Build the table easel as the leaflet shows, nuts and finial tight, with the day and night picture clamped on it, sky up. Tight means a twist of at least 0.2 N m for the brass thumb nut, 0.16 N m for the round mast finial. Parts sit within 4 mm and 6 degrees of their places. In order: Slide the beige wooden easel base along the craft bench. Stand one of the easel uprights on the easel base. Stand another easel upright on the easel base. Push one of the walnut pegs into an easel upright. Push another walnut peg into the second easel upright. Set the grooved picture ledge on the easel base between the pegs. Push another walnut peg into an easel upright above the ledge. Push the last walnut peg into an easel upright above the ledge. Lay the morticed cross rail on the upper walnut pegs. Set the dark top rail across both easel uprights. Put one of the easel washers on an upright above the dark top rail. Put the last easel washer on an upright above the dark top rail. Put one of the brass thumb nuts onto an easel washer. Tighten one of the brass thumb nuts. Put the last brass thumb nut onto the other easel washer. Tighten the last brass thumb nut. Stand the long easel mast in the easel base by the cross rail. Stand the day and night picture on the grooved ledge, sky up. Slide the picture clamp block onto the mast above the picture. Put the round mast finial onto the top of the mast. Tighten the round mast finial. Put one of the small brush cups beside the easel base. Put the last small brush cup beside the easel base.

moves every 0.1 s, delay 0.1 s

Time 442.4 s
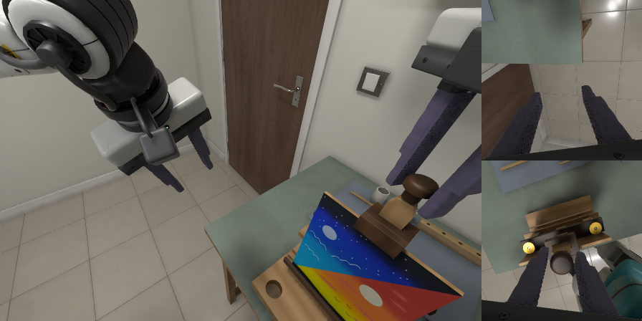C540 R551552290500600500527500404038e603487235 L477572319510593536424530442057e397522301 E515540

R500500500500441500500
R500500500500441500500
R500501500499442500500e507514511
R500500500499442500500
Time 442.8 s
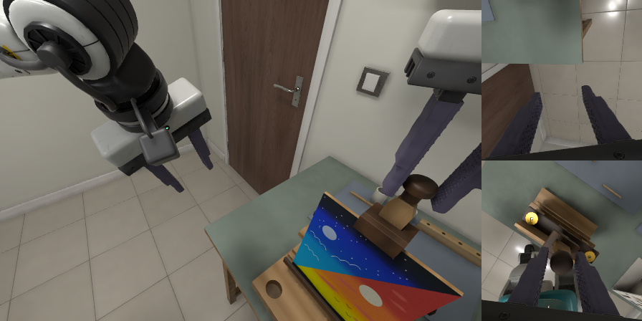C540 R551552290500600500592500461038e607495241 L477572319510593536424530442057e397523301 E515540

R500500500500442500500
R500500500500442500500e506514509
R500500500500441500500
R500500500500441500500
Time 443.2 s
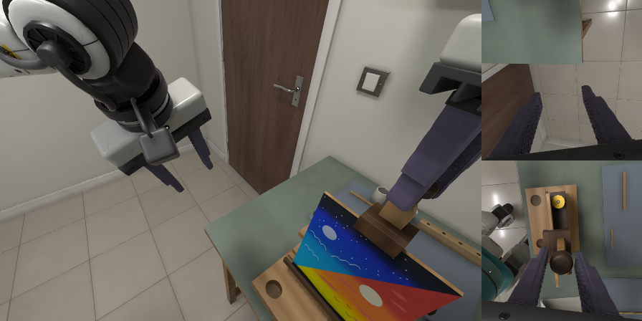C540 R551552290500600500588500547038e610500246 L477572319510593536424530442057e396522301 E515540

R500501500500442500500e503513510
R500501500500442500500
R500500500500442500500e500504503
R500500500499442500500e499500501
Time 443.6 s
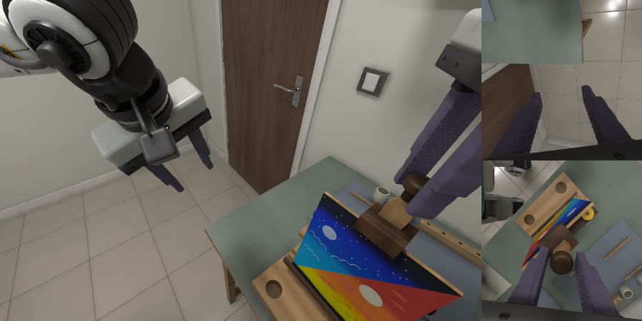C540 R551552290500600501518499598038e611507250 L477572320510593536424530442057e397522301 E515540

R499499500500442500500e499499500
R500500500500441500500e500499500
R500500500500441500500e500501501
R500500500500442500500e499499500
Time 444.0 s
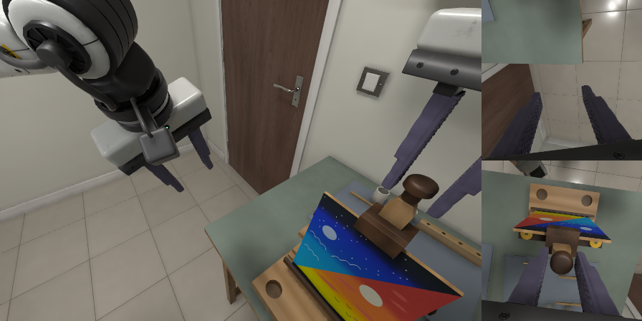C540 R551552290500600500435500576038e611507250 L477572320510593536424530442057e397523301 E515540

R500500500500442500500e499500501
R500500500500441500500e499499500
R500500500500441500500
R499500500500446500486e500509508
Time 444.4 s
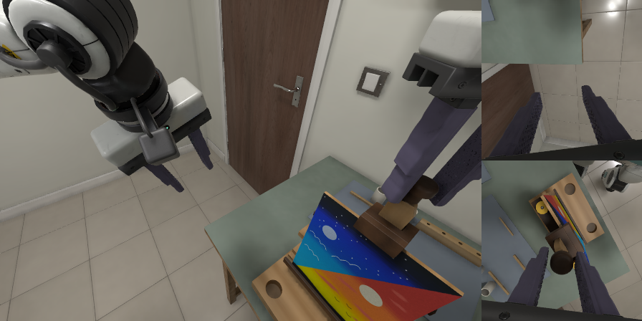C540 R551552290500600500400500497038e611507250 L477572319510593536424530442057e397522301 E515540

R499501500500467500500
R500500500500488500500
hold
hold
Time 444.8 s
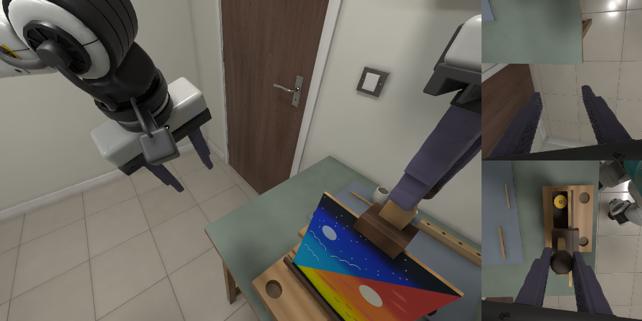C540 R551552290499600500410499457029e611510252 L477572320510593536424530442057e397522301 E515540

hold
R500500500
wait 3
R500500500500525499500
R500500500500550499500e498487491
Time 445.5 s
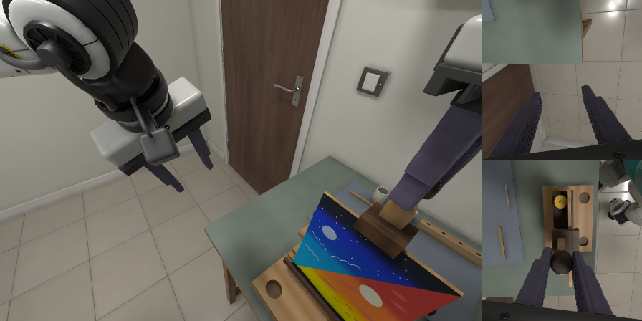C540 R551552290499600500410499457029e611510252 L477572319510593536424530442057e397522301 E515540

R500500500500558500500
R500500500500558500500e498486489
R501500500500558500500
R500500500500559500500e496485489
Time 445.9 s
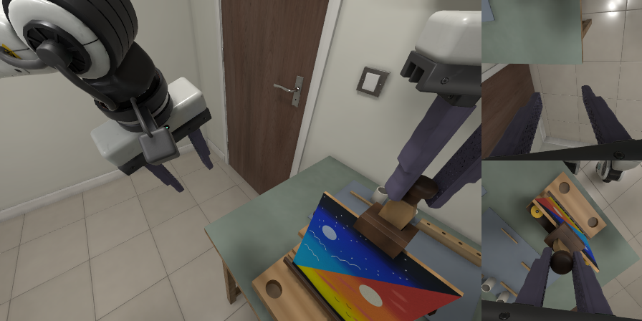C540 R551552290500600500407500536029e610504248 L477572319510593536424530442057e397522301 E515540

R500500500500559500500
R500500500500558500500e495485489
R501500500500558500500
R501500500500559500500e493485488
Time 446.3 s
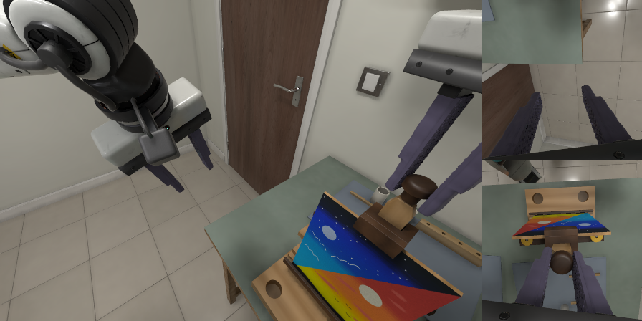C540 R551553290500600500470500595029e609498244 L477573319510593536424530442057e397523301 E515540

R500500500500559500500
R500500500500558500500
R500500500500558500500e489484488
R500500500500559500500
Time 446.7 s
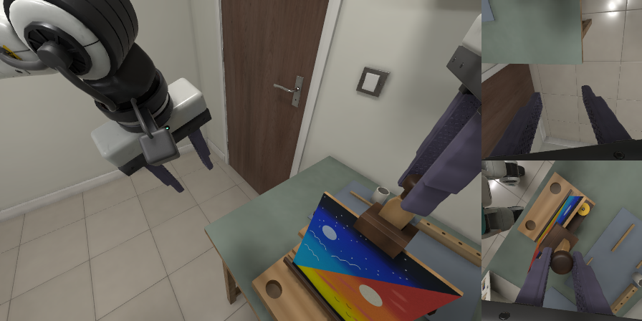C540 R551553290500600500555500583029e606492239 L477573319510593536424530442057e397523301 E515540

R500500500500559500500
R500500500500558500500e493492494
R500500500500558500500e497498498
R500500500500558500500e501501501
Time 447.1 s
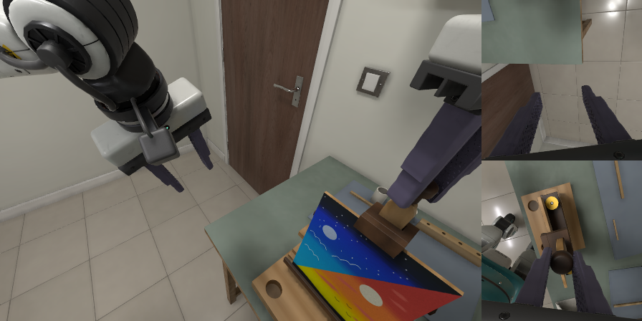C540 R551553290500600500600500509029e602486234 L477572320510593536424530442057e397522301 E515540

R500500500500559500500e500500501
R500500500500559500500e499499500
R499500499500558500500e500500501
R499500500500558500500e500501501
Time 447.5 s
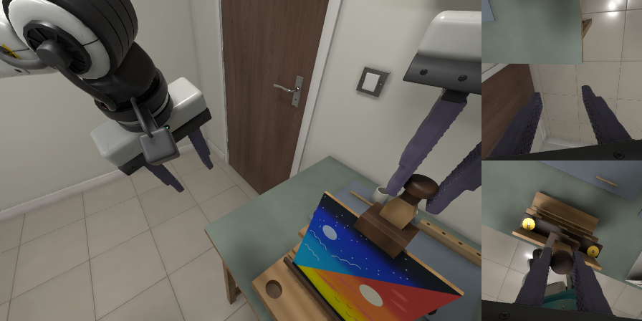C540 R551553290500600500569500428029e601486234 L477572320510593536424530442057e397522301 E515540

R500500500500559500500e500501501
R500500500500555500514
R500500500500534500509
hold
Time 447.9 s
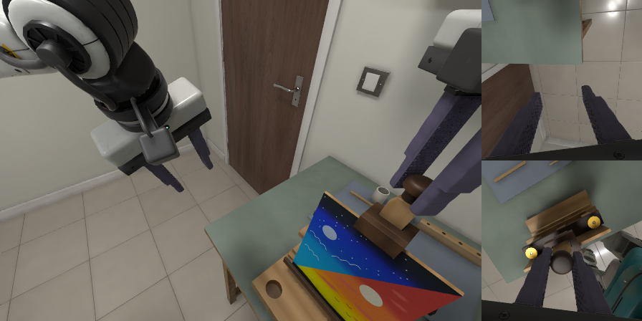C540 R551553290500600500490500400029e601485233 L477572319510593536424530442057e396522301 E515540

hold
R500500500500500500500
hold
hold
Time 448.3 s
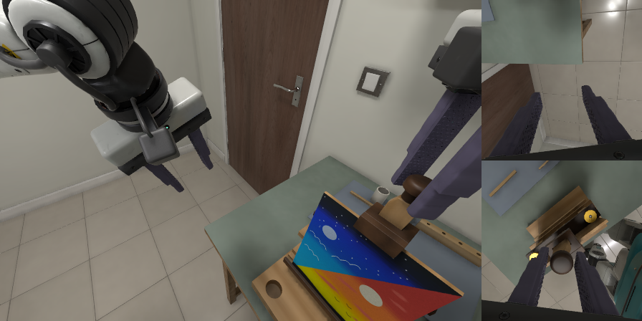C540 R551553290500600500480500402038e600484233 L477572319510593536424530442057e397522301 E515540

hold
hold
R501500500499475500500
R501500500499450500500
R500500500500442501500
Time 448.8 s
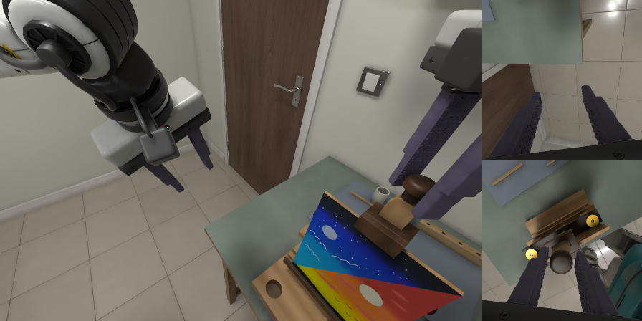C540 R551553290500600499506499400038e601486234 L477572320510593536424530442057e397522301 E515540

R500500500500442501500
R500500500500442500500
R500500501500442500500e507514511
R500500501500441500500
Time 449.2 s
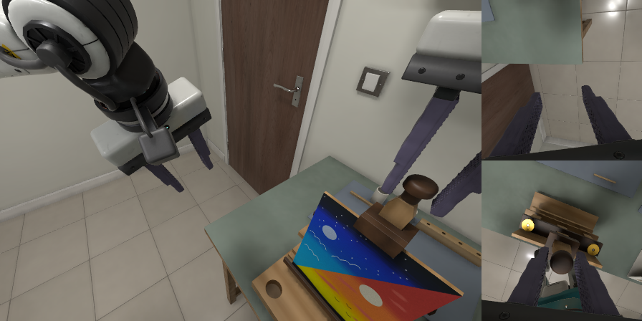C540 R551552290500600500581500442038e607493240 L477572319510593536424530442057e397522301 E515540

R500500500500441500500
R500500500500442500500e506513510
R500500500500442500500
R500500500500442500500
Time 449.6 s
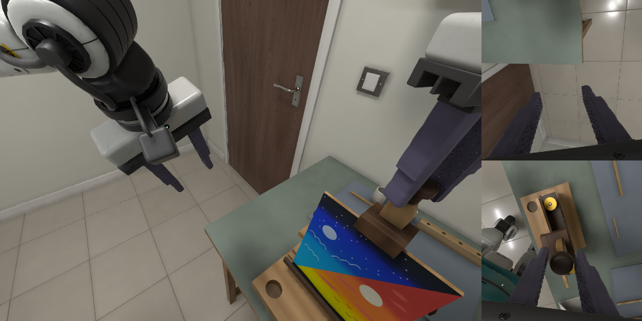C540 R551552290500600500596500527038e609500245 L477572320510593536424530442057e397522301 E515540

R500501500500441500500e504514510
R500501500500441500500
R500500500500442500500e502510507
R500500500500442500500e500503502
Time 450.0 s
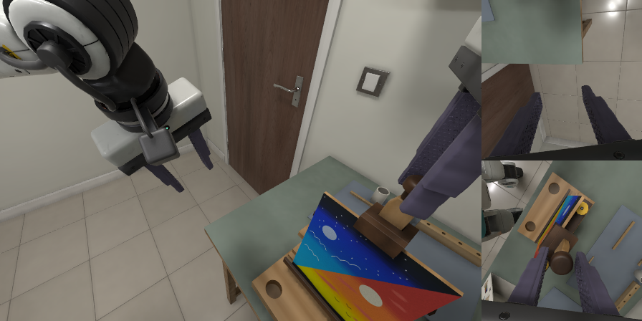C540 R551553290500600500539500592038e611506250 L477572319510593536424530442057e397522301 E515540

R499500500500441500500e499499500
R499500500500441500500e500501501
R500500500500442500500e499499500
R500500500499442500500e500501501
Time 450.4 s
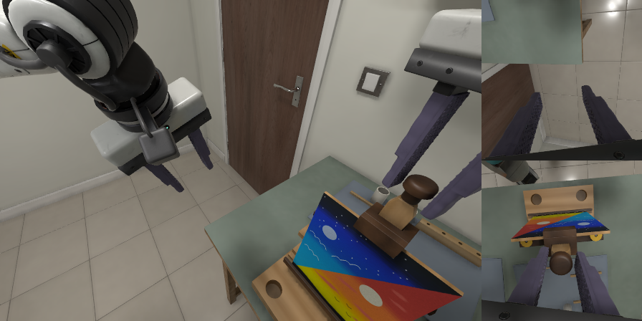C540 R551553290500600501453499588038e611507250 L477572319510593536424530442057e397522301 E515540

R500500499500441500500e500499499
R500500499500441500500e500499499
R500500499500442500500e500501501
R500500500500442500500e500499500
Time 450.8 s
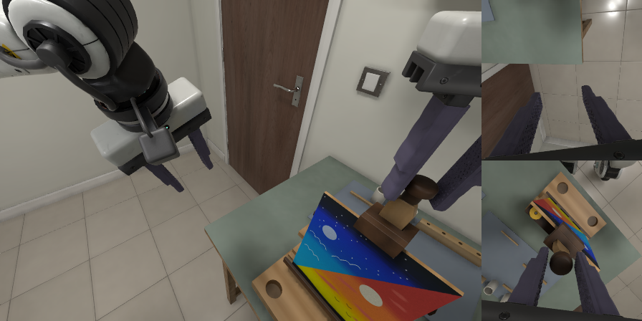C540 R551552290499600500402499519038e611507250 L477572320510593536424530442057e397522301 E515540

R501500501500445500486e500500500
R501500500500466499500
R500500500500488499500
hold
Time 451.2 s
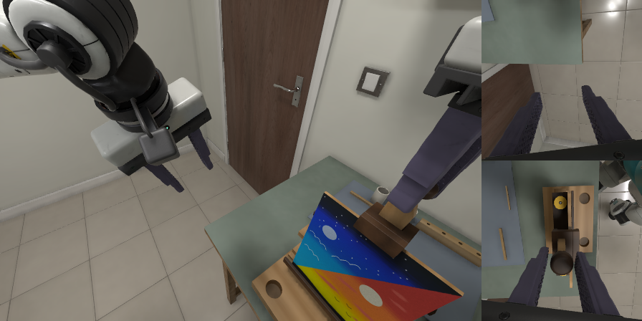C540 R551553290500600500410500457033e611507251 L477572319510593536424530442057e397522301 E515540

hold
hold
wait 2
R500500500500525500500
R500500500501550500500e499489490
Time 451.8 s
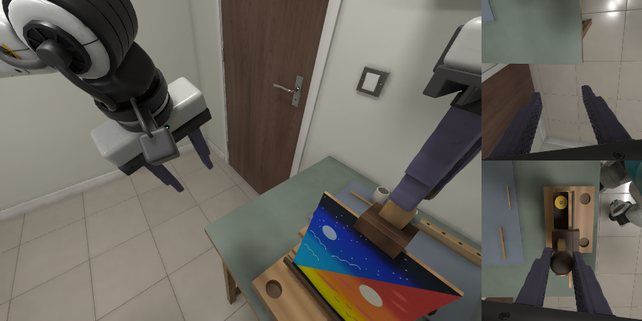C540 R551553290500600500408500461029e611507251 L477572319510593536424530442057e397522301 E515540

R500500500501558500500
R500500500500559500500e497486489
R500500500500559501500
R499500500500559500500e496485489
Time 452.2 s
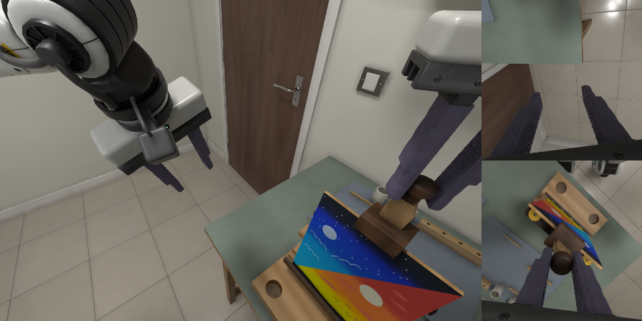C540 R551552290500600500411500547029e610502247 L477572320510593536424530442057e397522301 E515540

R499500500500559500500
R500500501500559500500e494485488
R500500501500558500500
R500500501500559500500e492485488
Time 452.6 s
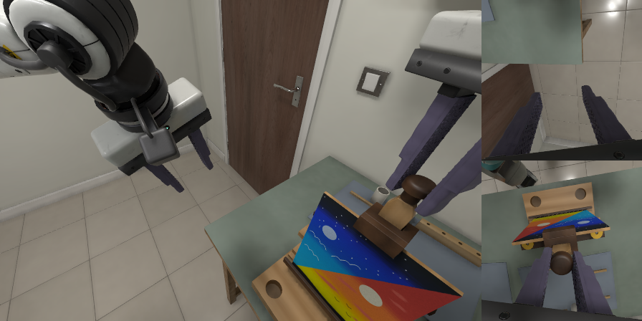C540 R551553290500600500481500598029e608495242 L477572319510593536424530442057e397522301 E515540

R500500500500559500500
R500500500500559500500e490484487
R500500500500559500500
R501500500500558500500
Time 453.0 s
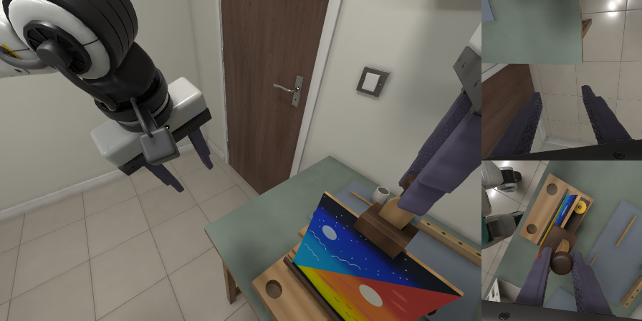C540 R551553290500600500565500576029e604489237 L477572320510593536424530442057e397522301 E515540

R501500500500558500500e496495496
R501500500500559500500e499499499
R500500500500559500500e499500500
R500500500500559499500e500501501
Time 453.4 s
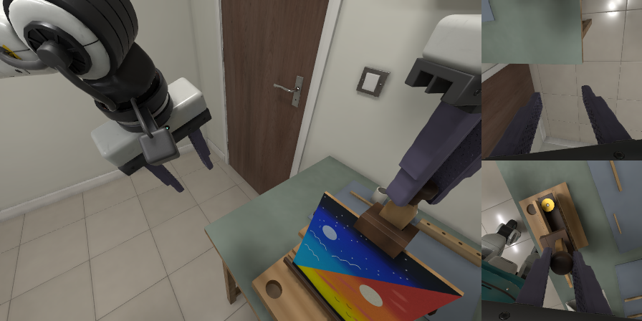C540 R551553290500600500600500497029e601486234 L477572319510593536424530442057e397522301 E515540

R500500500500559500500e500500501
R501500500500559500500e500499499
R500500499500559500500e500500500
R500500499500559500500e500501501
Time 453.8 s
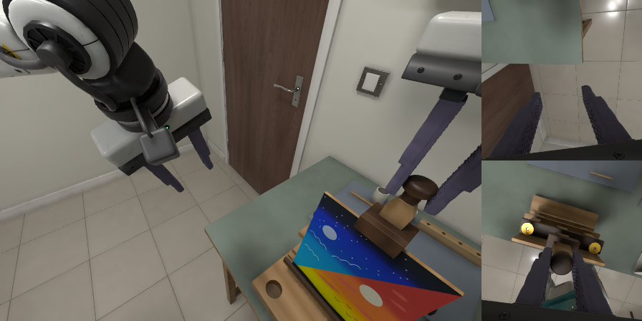C540 R551553290500600500560500420029e601486234 L477572320510593536424530442057e397522301 E515540

R500500500499559500500e500500501
R500500500499555500515
R500500500500534500509e496496497
hold
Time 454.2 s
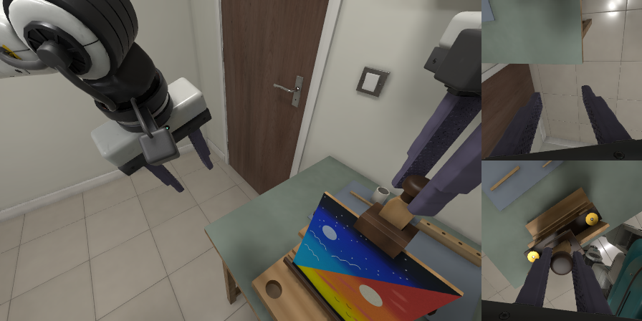C540 R551553290500600500482500402029e601485233 L477572319510593536424530442057e397522301 E515540

hold
hold
R500500500500500500500
hold
hold
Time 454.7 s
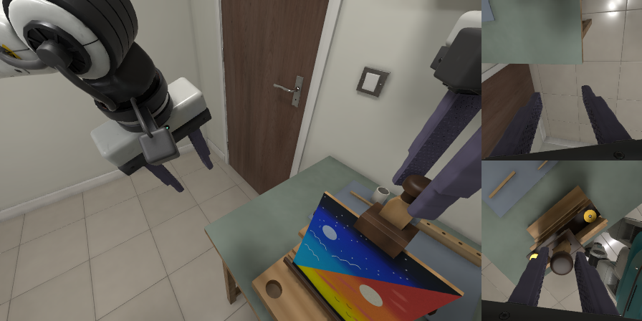C540 R551553290500600500478500402038e601485233 L477572319510593536424530442057e397522301 E515540

R500500500500475500500
R500500500500450500500
R500500500500442500500
R500500500500442500500e509514512
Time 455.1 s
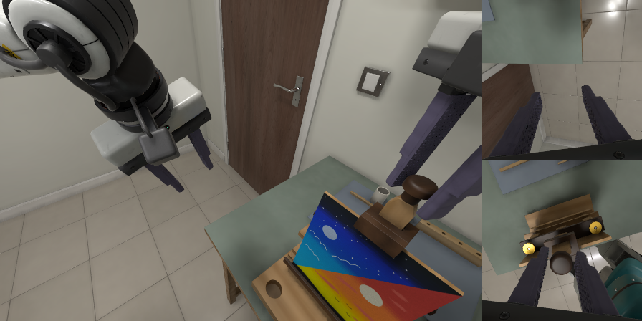C540 R551553290500600500526500403038e603488236 L477572319510593536424530442057e397522301 E515540

R500500500500441500500
R500500500500441500500
R500501501500441500500
R500501501500441500500e505513511
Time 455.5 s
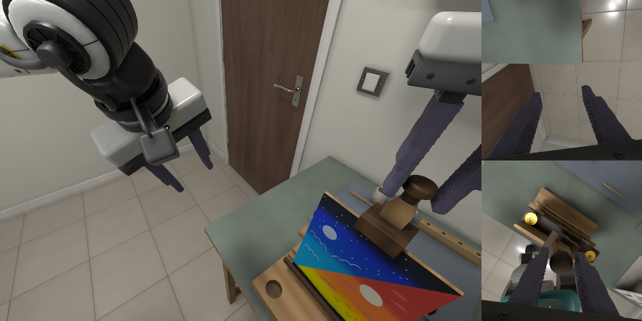C540 R551553290500600500592500460038e608495241 L477572319510593536424530442057e397522301 E515540

R499500500500442500500
R499499500500442500500
R500500500500441500500e503513510
R500501500500441500500
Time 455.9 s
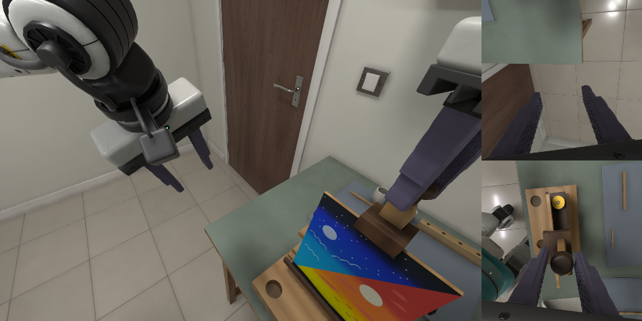C540 R551553290500600500589500546038e610501246 L477572319510593536424530442057e397522301 E515540

R500500500500441500500
R500500500500441500500e502510508
R500500500500442500500e500502503
R500500500500442500500e500501501
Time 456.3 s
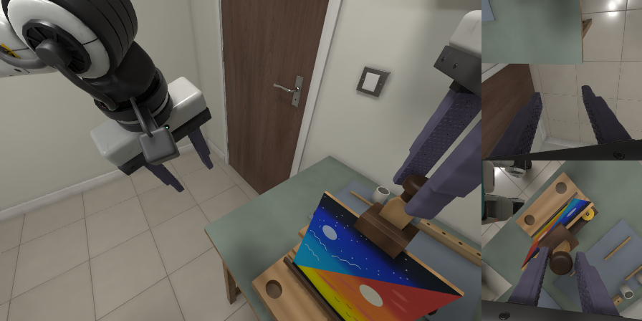C540 R551553290500600500519500598038e611507250 L477572319510593536424530442057e397523301 E515540

R499500500500441500500e500501501
R499500500500441500500e499499500
R499500500500441500500e500501501
R500500499500441500500e500500500
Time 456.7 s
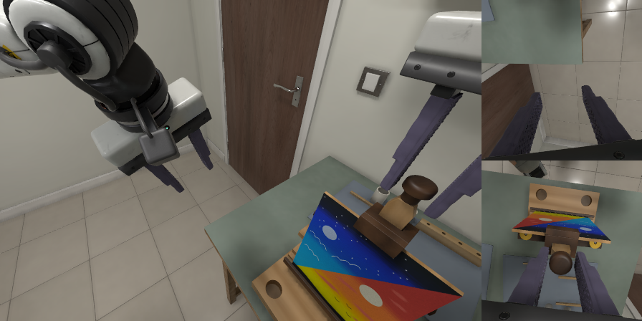C540 R551553290500600500435500576038e611507250 L477572319510593536424530442057e397522301 E515540

R500500499500441500500e500501501
R500500500500441500500e499500500
R500500500500442499500
R500500500500446500487e501509507
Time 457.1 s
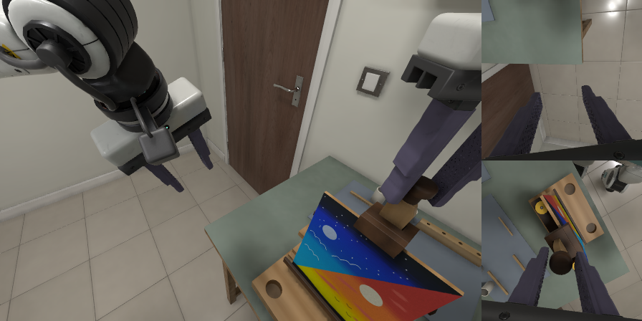C540 R551552290500600500400500497038e611507251 L477572319510593536424530442057e397522301 E515540

R500501500500466500500
R500500500500488500500
hold
R500500500
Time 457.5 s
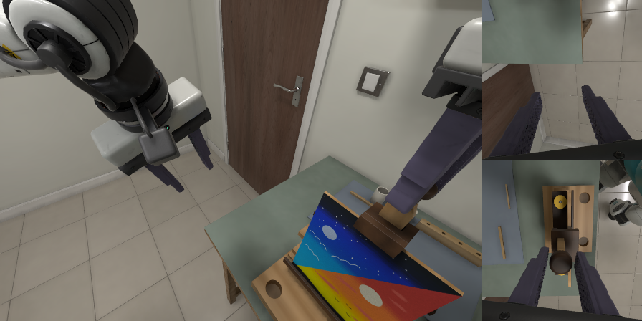C540 R551553290500600500410499457038e611510253 L477572319510593536424530442057e397522301 E515540

hold
hold
hold
hold
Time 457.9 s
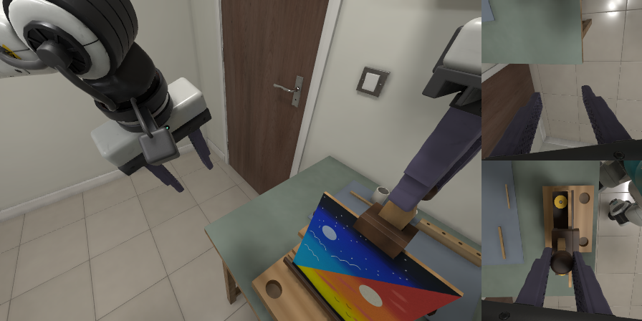C540 R551553290500600500410499457028e611510253 L477572319510593536424530442057e397522301 E515540

hold
R500500500500525500496
R500500500500550500500e499488491
R500500500500558500500
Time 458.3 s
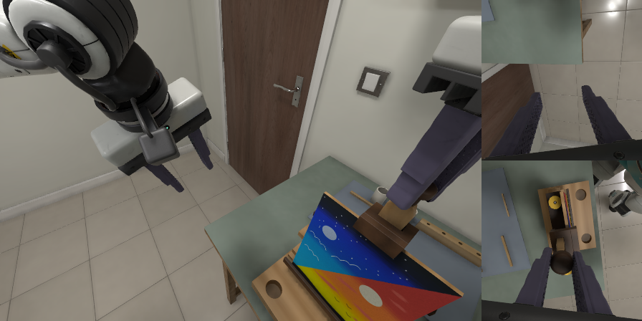C540 R551553290500600500402500482028e611509252 L477572319510593536424530442057e397522301 E515540

R500500500500558500500e497485489
R500500501500558500500
R500500501500558500500
R500500501500559500500e495485489
